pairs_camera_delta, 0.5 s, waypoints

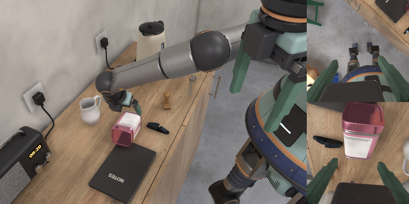R -93 28 888, 13 35 93, -96 -18 21, 80. L 156 3 392, -1 72 69, -35 -65 68, 80. Camera 764, 0 -72 -69

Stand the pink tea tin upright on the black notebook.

R: position x=+1 y=+37 z=+40 rotation rx=+2.5 ry=+0.4 rz=+1.1 | L: position x=+0 y=+0 z=+0
